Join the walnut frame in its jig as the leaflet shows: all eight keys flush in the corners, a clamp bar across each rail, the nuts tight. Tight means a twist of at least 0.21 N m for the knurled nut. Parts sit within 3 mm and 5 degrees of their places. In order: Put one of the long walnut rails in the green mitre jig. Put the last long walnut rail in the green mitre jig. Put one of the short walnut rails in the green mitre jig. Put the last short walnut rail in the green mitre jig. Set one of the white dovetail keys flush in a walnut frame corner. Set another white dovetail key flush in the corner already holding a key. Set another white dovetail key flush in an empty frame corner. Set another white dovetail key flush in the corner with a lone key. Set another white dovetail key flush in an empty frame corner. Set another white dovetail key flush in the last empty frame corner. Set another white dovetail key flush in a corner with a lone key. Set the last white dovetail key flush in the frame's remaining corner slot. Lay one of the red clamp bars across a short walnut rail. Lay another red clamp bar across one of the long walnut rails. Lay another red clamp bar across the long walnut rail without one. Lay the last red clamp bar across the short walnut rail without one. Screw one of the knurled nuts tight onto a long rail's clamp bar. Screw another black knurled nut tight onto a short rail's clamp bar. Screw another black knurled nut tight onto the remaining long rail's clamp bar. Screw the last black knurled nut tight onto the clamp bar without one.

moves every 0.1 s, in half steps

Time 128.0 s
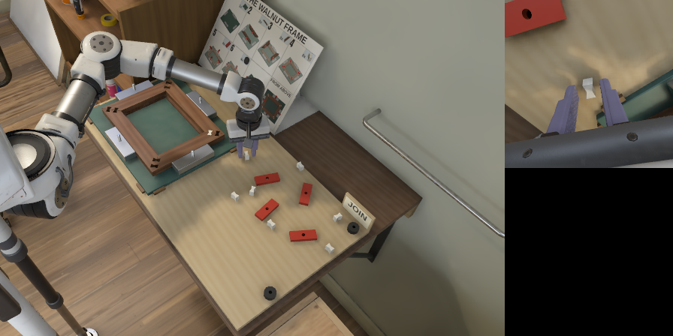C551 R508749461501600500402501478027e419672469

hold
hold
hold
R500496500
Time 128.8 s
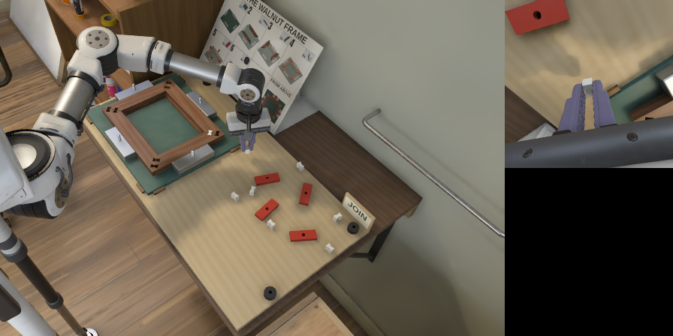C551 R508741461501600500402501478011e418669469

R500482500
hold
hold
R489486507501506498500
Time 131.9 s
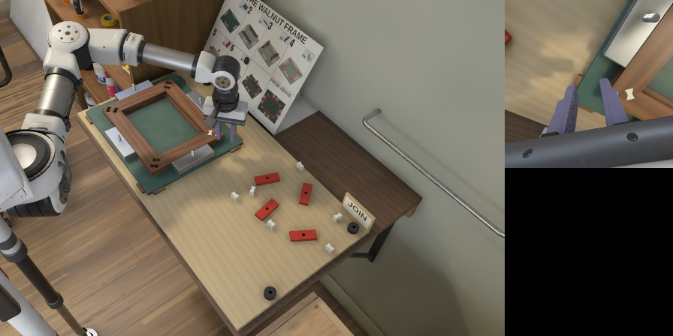C551 R494736462501600500402501518028e402667470

R564492386500512500500
R565502384500514500500e584504492
R564510388500514500500
R557520402498512499500
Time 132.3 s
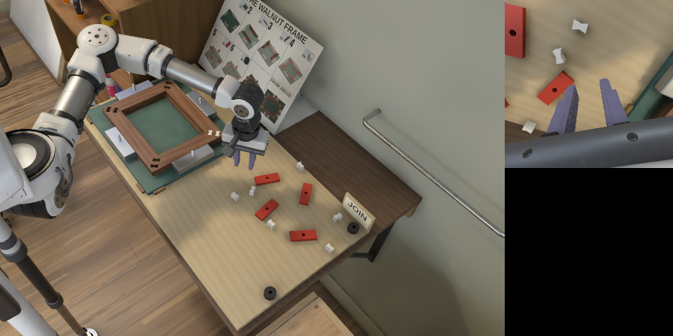C551 R508737438501600501404501527028e419666468

R545528422498508499500
R527528454500504500500
R512524481
R504514495
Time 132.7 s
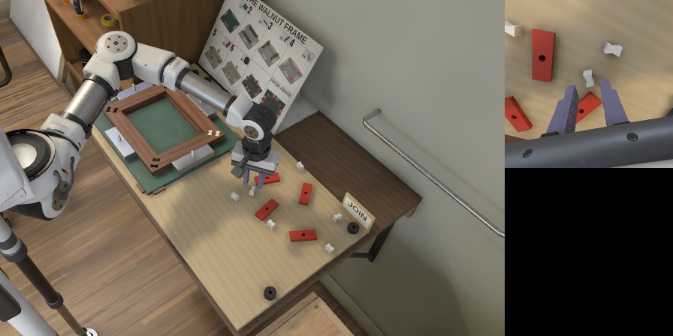C551 R512742430501600500405501530028e430669466

hold
hold
hold
R499512502
R499524502
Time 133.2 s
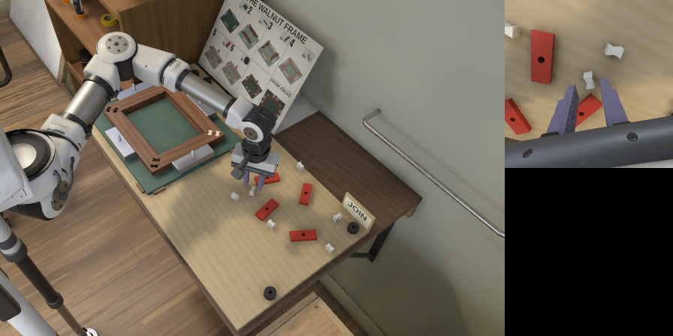C551 R512744430501600500405501530028e430670466

R500528500
R500522500501502498500
R500516500
R498510499500500500500
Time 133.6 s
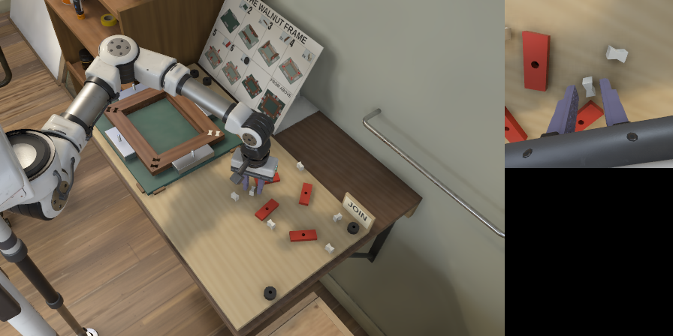C551 R512749430502600500405501531028e430672466

R500506500
R500502500
hold
R500498500500500500472
hold
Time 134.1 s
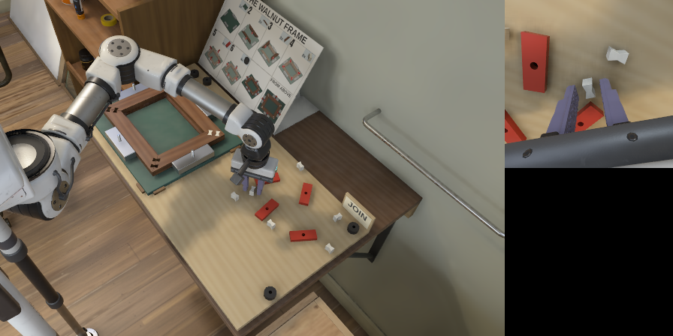C551 R512749430501600500405501531028e430672466

R500500500
hold
hold
hold
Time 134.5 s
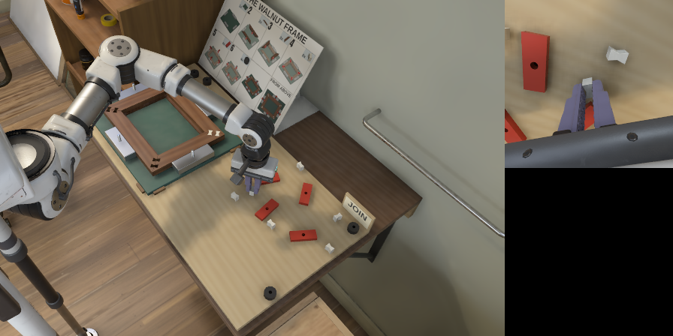C551 R512749430501600500405501531011e430672466

R500496500
R500478500
R500458500
R500456500
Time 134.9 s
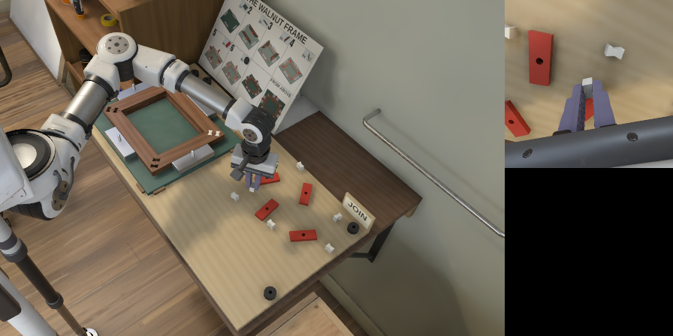C551 R512743430501600500405501531011e430670466

R500466500
R500482500
hold
hold
hold
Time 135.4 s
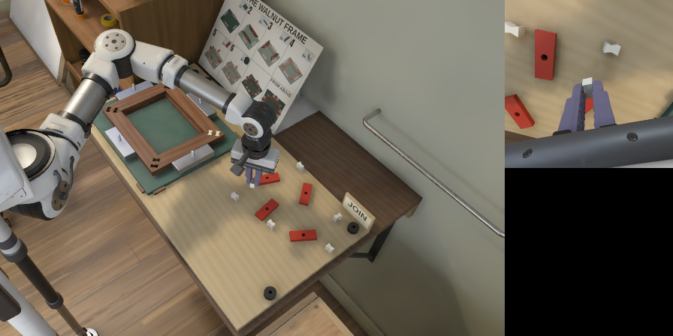C551 R512740430501600500405501531011e429668466

R489482503500508500500
R470464508500518500500
R431458514500540500500
R393466522500560500500
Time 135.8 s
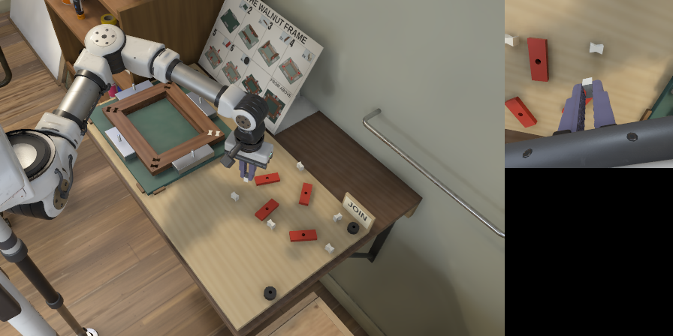C551 R505734431501600501410501544011e422665467

R373480526500572500500e369504518
R367490526499578502500
R364498527499580502500
R362500527499580502500
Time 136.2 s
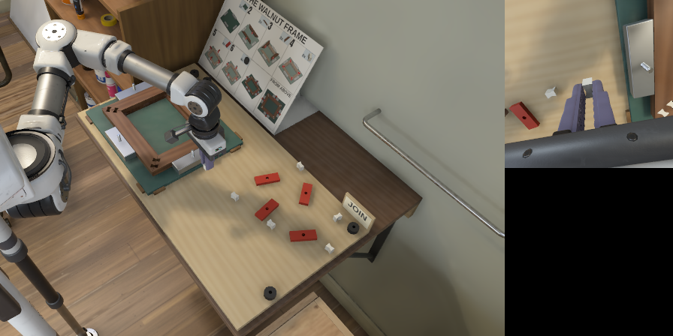C551 R478731437502600501446500584011e393666470

R362504527499578502500
R369510525499576502500
R389522520499566502500
R414528515499552502500
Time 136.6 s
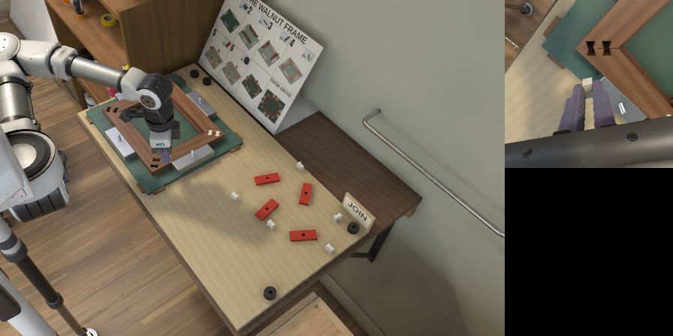C551 R452733443501600501496499600011e362672462

R448530511499530502500
R477524506499514502500
R493516502
R498506499
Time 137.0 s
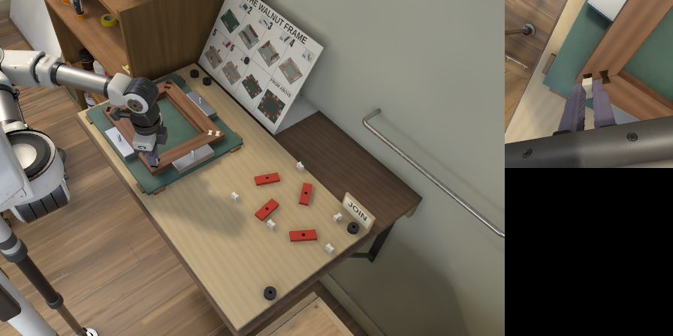C551 R445738445500600500511500599011e355676459

hold
hold
R499506502
R499514502e498514501
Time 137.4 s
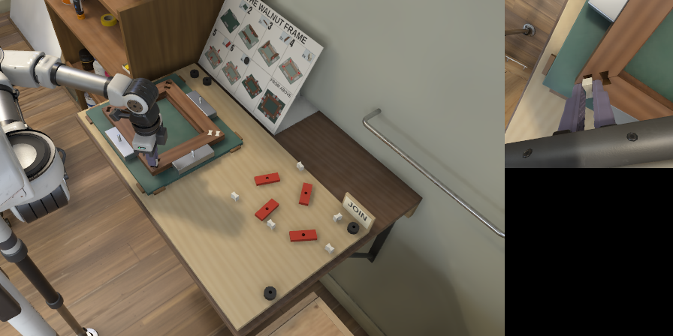C551 R445739445500600500511500599011e355676459

R499518502501500498500
R500516500
R500514500
R500514500
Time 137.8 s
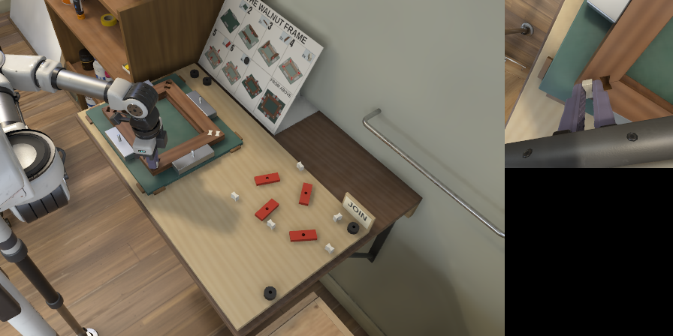C551 R445742445501600500511499599011e354679459

R500510500
hold
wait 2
R500500500500500500517
hold
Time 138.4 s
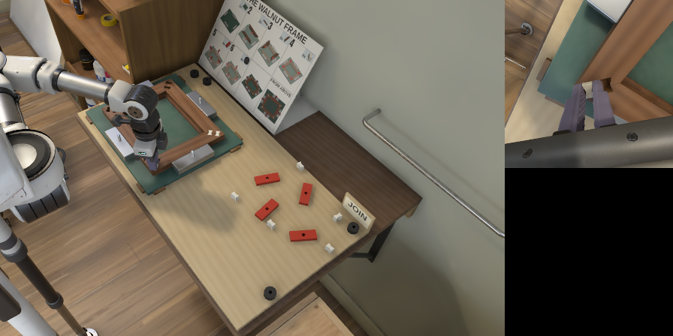C551 R445744445501600500511499599011e354680459

hold
hold
hold
hold
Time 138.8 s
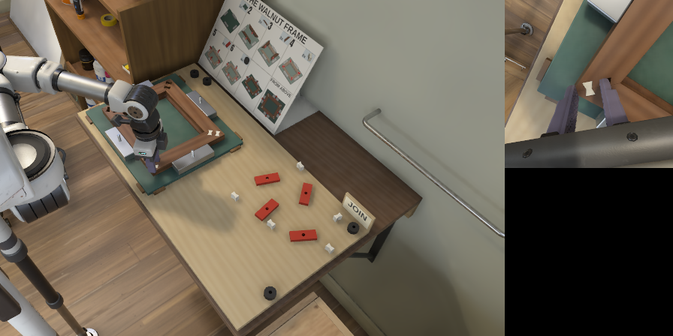C551 R445744445501600500511499599028e354680459

R502490499
R509476497500504500500
R533466489500512500500
R568464477499522502500
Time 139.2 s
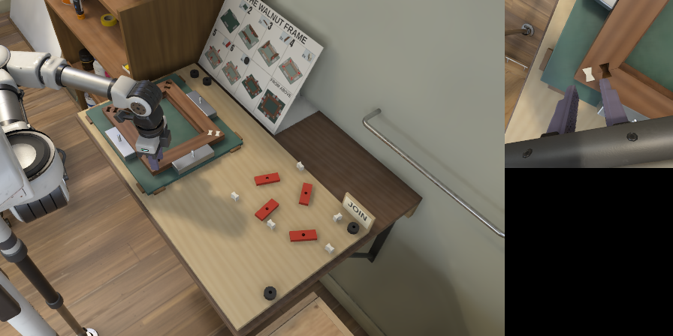C551 R449738443501600500517499599028e358677461

R597470469500532500500
R614482464500538500500
R617494460500538500500
R617500460500538500500
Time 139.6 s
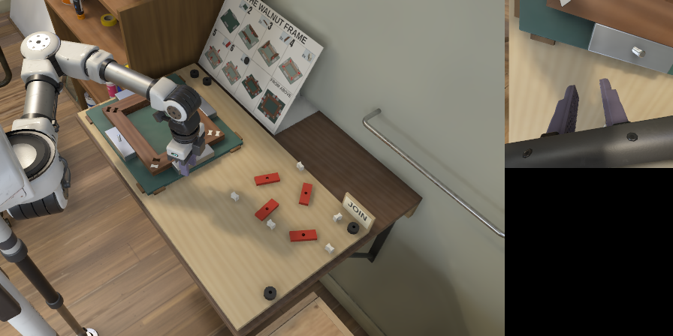C551 R472735435500600500542500591028e385674470

R616504462501540498500
R616510462501540498500
R605520465501534498500
R582528471500526500500
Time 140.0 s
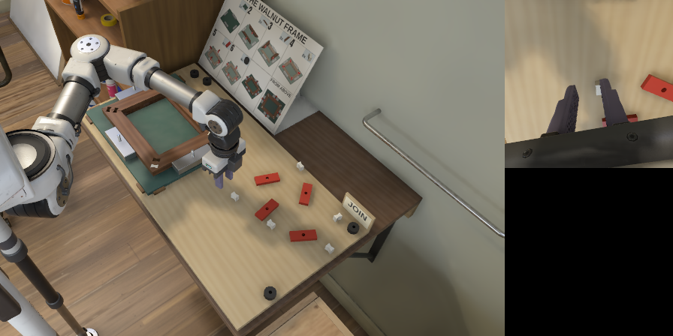C551 R495738427500600500564500577028e413676471

R553532483501518498500
R527528494501510498500
R509518499
hold
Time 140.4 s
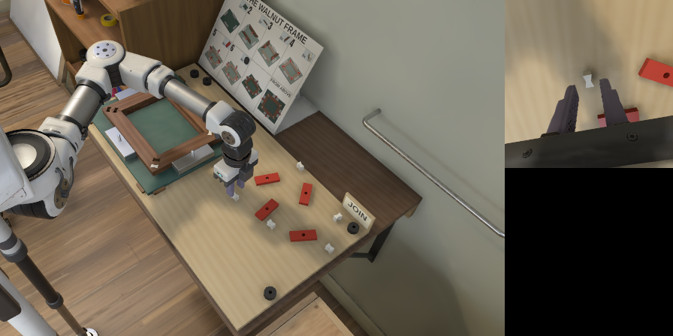C551 R501743425501600500569499572028e421678470

hold
hold
R499514502
R499526502
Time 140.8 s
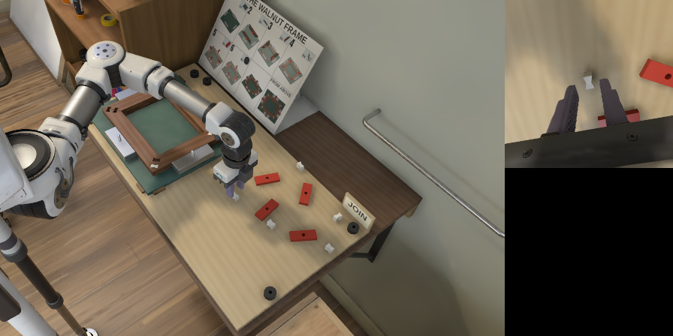C551 R500744425501600500569499572028e421679470

R500528500
R500520500
R500514500e499516502
R500510500
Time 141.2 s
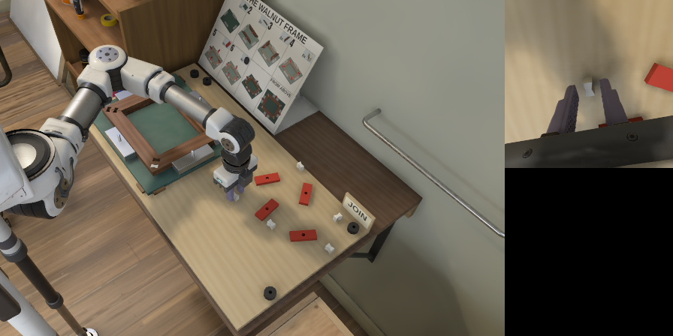C551 R500748425501600500569499572028e421682470

R500506500
hold
hold
R500500500498500499472
hold
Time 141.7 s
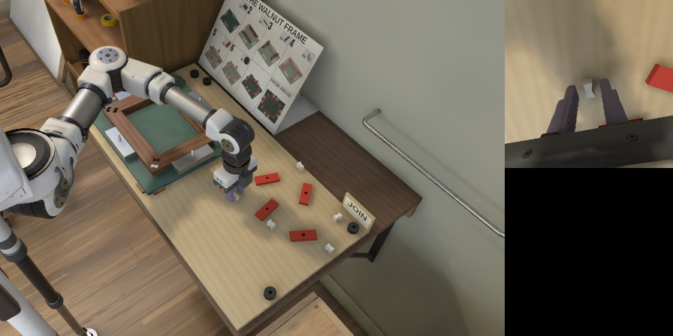C551 R500749425501600500569499572028e421683470

R500500500500500500500
hold
hold
hold
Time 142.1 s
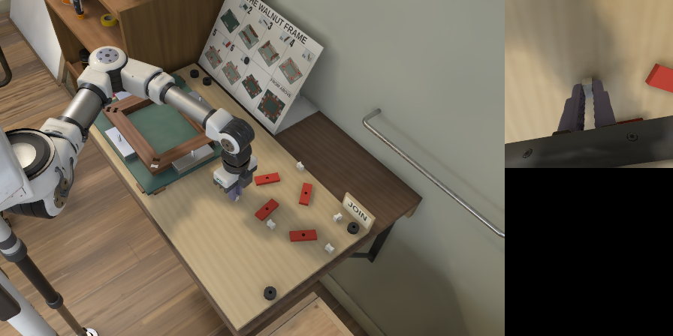C551 R500749425501600500569499572011e421683470

hold
hold
R500488500
R500466500
R500456500
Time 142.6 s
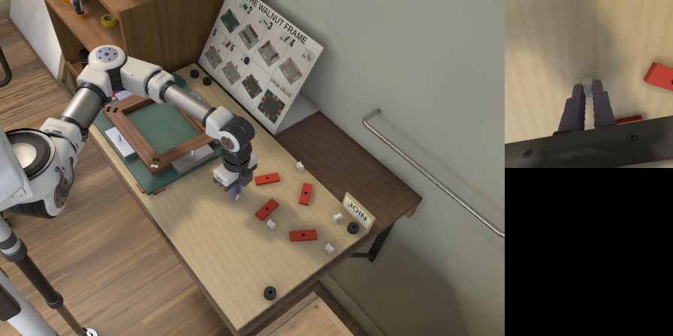C551 R500746425501600500569499572011e421681470

R500460500
R500474500
hold
R500498500
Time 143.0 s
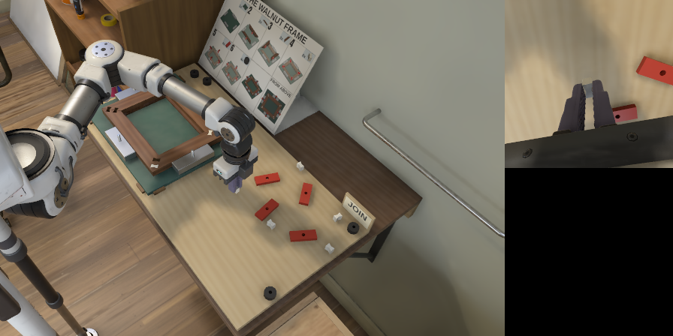C551 R500740425501600500569499572011e421678470

hold
hold
R491484503500496500500
R476468511500492500500
R444462527500482500500
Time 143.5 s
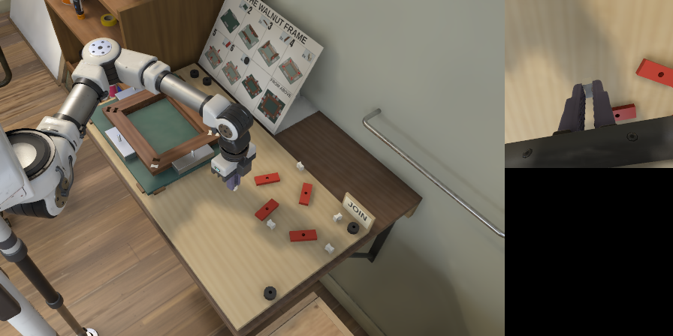C551 R498737426501600500567499574011e418676470

R411470540500470500500
R394480547500464500500
R387490549499462502500
R386496551499462502500
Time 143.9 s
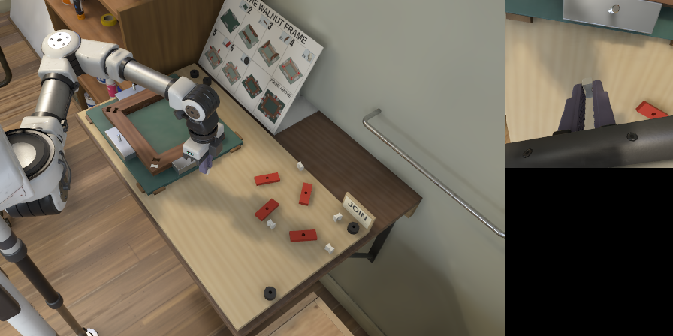C551 R478732435502600500548499588011e393673471

R384500550499462502500
R385506548499462502500e363512462
R392512546500462500500
R411522538500470500500
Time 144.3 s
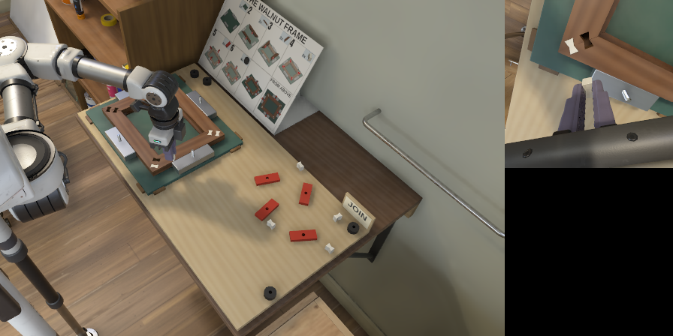C551 R454733446501600500522499598011e364675464

R435528528499478502500
R464532516
R488530507501496502500
R499524502
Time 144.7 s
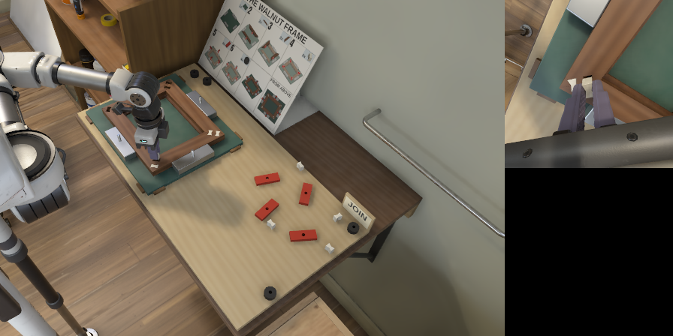C551 R445739450500600501512499599011e355678459

R500518500
R500516500501500498500
R501516498
R500510500
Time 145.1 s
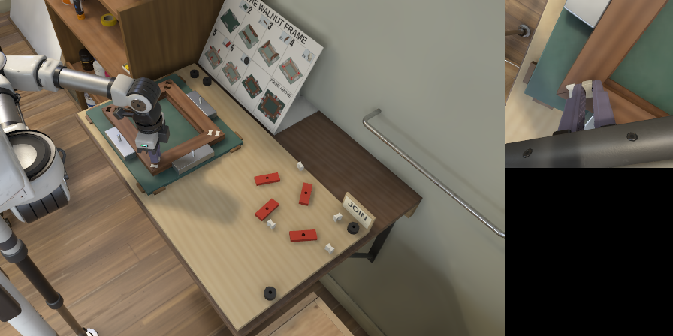C551 R445743450501600501512499599011e354680459

hold
R500500500
hold
R500500500500500500517
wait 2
